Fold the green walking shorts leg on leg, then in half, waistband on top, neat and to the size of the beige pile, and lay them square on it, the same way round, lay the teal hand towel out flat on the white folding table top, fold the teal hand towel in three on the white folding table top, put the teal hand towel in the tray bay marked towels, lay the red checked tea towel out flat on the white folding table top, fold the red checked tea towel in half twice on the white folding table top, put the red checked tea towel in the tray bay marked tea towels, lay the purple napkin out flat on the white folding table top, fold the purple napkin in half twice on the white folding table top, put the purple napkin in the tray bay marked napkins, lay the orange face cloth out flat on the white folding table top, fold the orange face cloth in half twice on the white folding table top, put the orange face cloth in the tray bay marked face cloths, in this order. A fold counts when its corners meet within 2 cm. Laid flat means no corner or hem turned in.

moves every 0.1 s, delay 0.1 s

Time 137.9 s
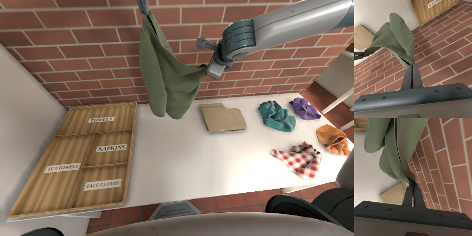C551 R531582383492574567539440570004e614504317 L471527381496576565405478520003e397498309 E493551

R499463484497490491500e500475482 L478509477497511506500
R500462483497489491500e501476481 L476511477497511506500
R500461482497489491500e501477480 L474512477497512506500
R500461482497489491500e501478481 L473514476497512506500
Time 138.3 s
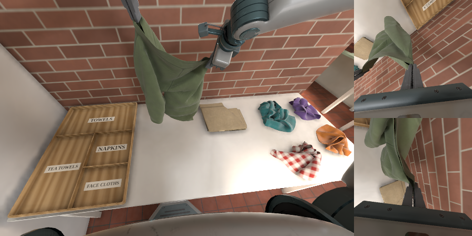C551 R531571379491577564525440576004e614496311 L464531374499578563409472532003e388499306 E493551

R500460482498490491500e500479481 L472514476497512506500
R499459482498490490500 L472514475497511506500
R499458481497490490500 L471515473497511507500
R497456480497489490500 L470516473497511507500
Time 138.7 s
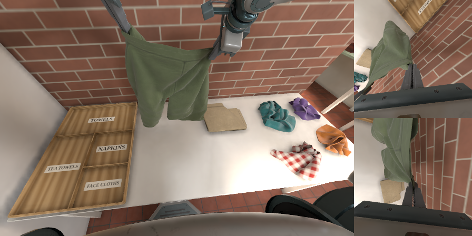C551 R531557373492579560508440580004e615488303 L455536366502580560417467546003e376504300 E493551

R497457479497490491500 L470516473497511506500
R497462480498491492500 L473515476497510505500
R499470483498493494500e497487488 L477512480497508505500
R500480489 L484508487
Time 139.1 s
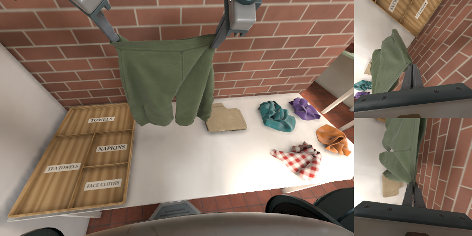C551 R530545368493582558494442581004e614482299 L447541359504581558425464556003e367509294 E493551

R502489494499498498500
hold
hold
hold
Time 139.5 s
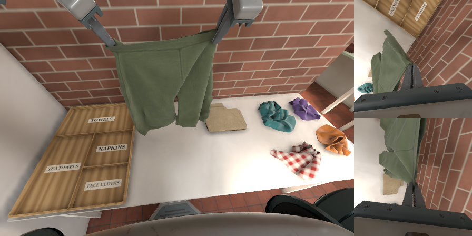C551 R530543366493582557491443582004e613481297 L445542358505582557427464558003e365510293 E493551

hold
hold
L497499498
hold
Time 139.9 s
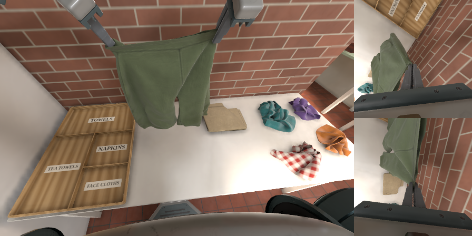C551 R530542366493582556491443582004e613481297 L445542358505582557427464558003e365510293 E493551

hold
hold
hold
hold
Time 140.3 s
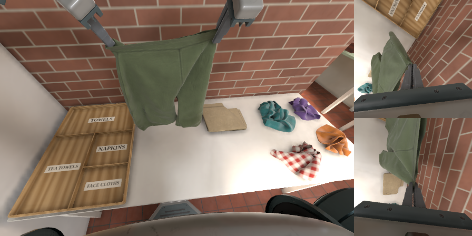C551 R529542366493582556491443582004e613481297 L445542358505582557427464558003e365510293 E493551

hold
hold
hold
hold
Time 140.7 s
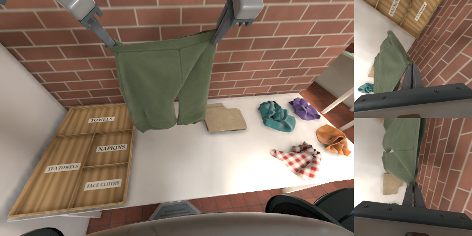C551 R529542366493582556491443582004e613481297 L445542358505582557427464558003e365510293 E493551

hold
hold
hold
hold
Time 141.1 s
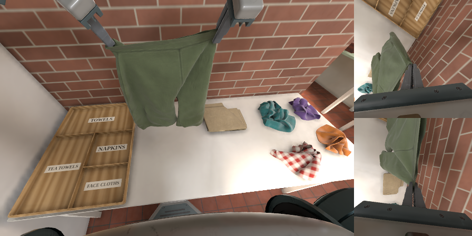C551 R529542366493582556491443582004e613481297 L445542358505582557427464558003e365510293 E493551

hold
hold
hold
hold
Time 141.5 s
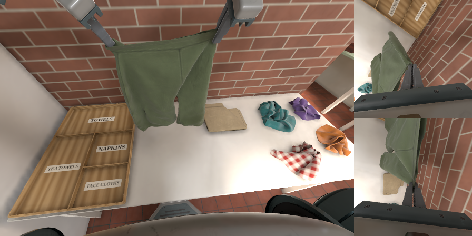C551 R530542366493582556491443582004e613481297 L445542358505582557427464558003e365510293 E493551

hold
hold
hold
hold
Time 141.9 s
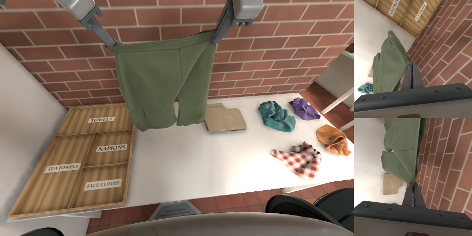C551 R530542366493582556491443582004e613481297 L445542358505582557427464558003e365510293 E493551

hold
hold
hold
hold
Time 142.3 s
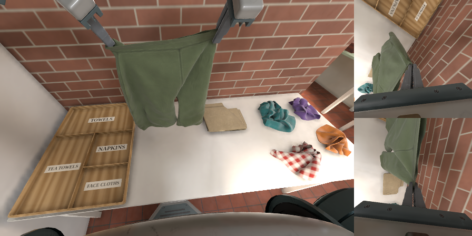C551 R530542366493582556491443582004e613481297 L445542358505582557427464558003e365510293 E493551

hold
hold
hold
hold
